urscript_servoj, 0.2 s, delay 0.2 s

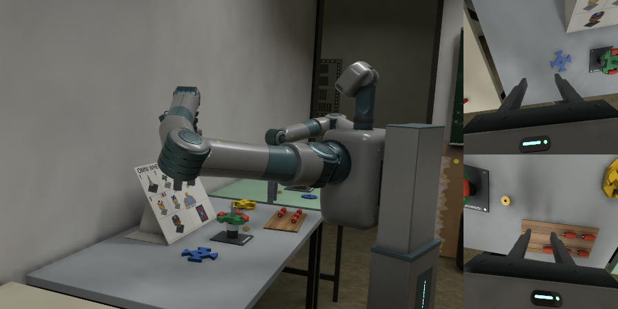R joints 102 37 -102 120 -84 81 -123, 513 -147 111, 0 1 -100, 41 -91 0, 52. L joints 116 80 -87 125 -70 110 -112, 400 444 263, 0 0 -100, 34 -94 0, 75. Torso joints 655. Base. Camera -627 1360 540, 67 -73 -13, -73 -68 4
servoj([1.7872, 0.6517, -1.7872, 2.0915, -1.4686, 1.4051, -2.1537]) # right
rq_move(151) # right
servoj([2.0172, 1.3981, -1.5216, 2.1735, -1.2161, 1.9175, -1.9492]) # left
rq_move(106) # left
set_torso([0.655])
set_base([0.000, 0.000, 0.0000])

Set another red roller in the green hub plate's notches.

servoj([1.7414, 0.8487, -1.8442, 2.2904, -1.5872, 1.3865, -2.1593]) # right
servoj([2.0166, 1.3975, -1.5221, 2.1719, -1.2173, 1.9182, -1.9502]) # left
set_base([0.000, 0.000, -0.0005])
